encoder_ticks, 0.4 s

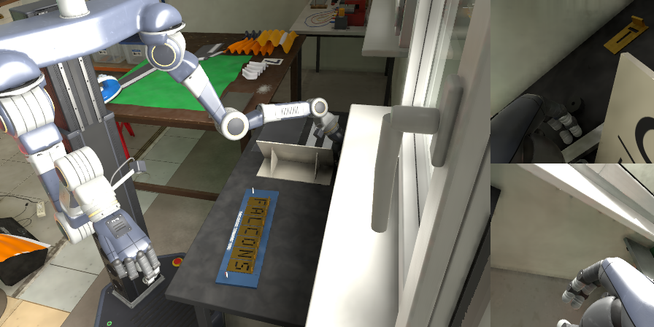R joints 5 15 3 125 -1 -101 0, 439 -243 967, 4 -1 -100, 99 -14 4, 20, tips 15 29 124, 23 65 125, 7 65 125, -10 40 66, -22 39 60. L joints 41 36 23 49 13 -54 -47, 476 594 738, 0 0 -100, -93 -36 0, 27, tips 15 -26 125, 24 -68 125, 6 -68 126, -10 -40 66, -21 -39 60. Torso joints 599. Base. Camera 955 -507 1579, -53 62 -57, 79 61 -7
2106,2222,2078,3472,2038,900,2044,20,15,29,124,23,65,125,7,65,125,-10,40,66,-22,39,60,2510,2458,2314,2600,2196,1429,1508,27,15,-26,125,24,-68,125,6,-68,126,-10,-40,66,-21,-39,60,599,0,0,2048

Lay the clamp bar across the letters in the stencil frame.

2106,2222,2078,3472,2038,900,2044,21,15,29,124,23,65,125,7,65,125,-10,40,65,-22,39,60,2509,2456,2314,2599,2197,1433,1508,16,15,-32,125,24,-64,125,6,-62,126,-10,-40,66,-21,-39,60,599,0,0,2048
